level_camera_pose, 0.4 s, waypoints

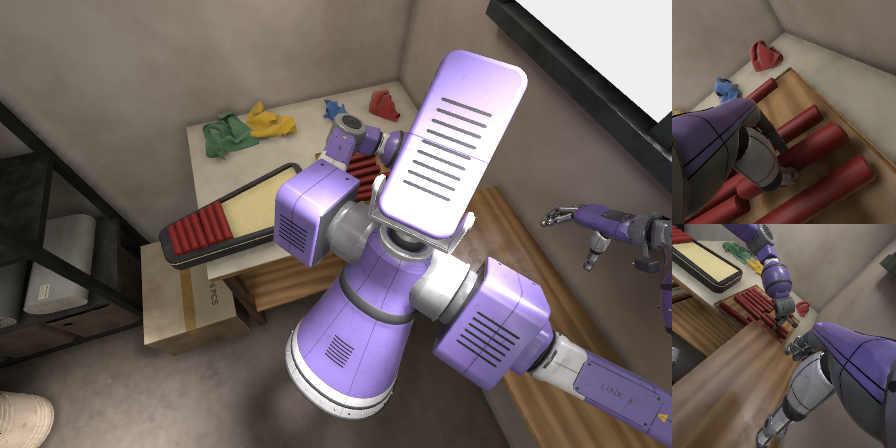R 500 634 325, 0 100 0, -43 0 90, 96, tips 15 -12 123, 21 106 124, 4 106 125, -13 107 122. L 289 956 748, 0 100 0, 27 0 -96, 10, tips 15 -29 124, 15 -65 126, 7 -44 64, -10 -42 57. Base. Camera 1006, 0 86 51, 100 0 0
R625658331500600500457500590096t500500500i500500500m500500500r500500500 L572739437500600500527500404010t500500500i500500500m500500500r500500500 B500500500

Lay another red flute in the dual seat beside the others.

L572727437500600500527500404000t501491498i501509498m500499499r500499499
